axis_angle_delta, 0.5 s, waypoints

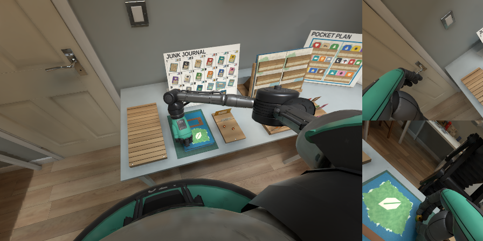R 341 -107 18, 0 0 -100, -99 -15 0, 9, tips 14 37 123, 24 62 125, 6 59 124, -10 40 62, -21 39 56. L 407 275 507, 0 0 -100, -100 0 0, 96, tips 15 12 123, 21 -106 124, 4 -106 125, -13 -107 122, -28 -104 102. Base. Head -14 54. Camera 83 -17 579, 54 -14 -83, -25 -97 1

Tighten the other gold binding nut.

right position: 0.0 -0.3 0.0; rotation: 0.00 0.00 -1.00 57.4; gripper: 0.0; thumb: 0.3 1.9 -0.7; index: -0.2 -1.3 -0.4; middle: -0.1 -0.6 -0.2; ring: 0.0 0.1 -0.5; little: 0.0 0.0 -0.3
left position: 0.0 -0.1 0.0; rotation: 0.91 -0.10 -0.40 0.1
base: 0.0 0.0 0.0
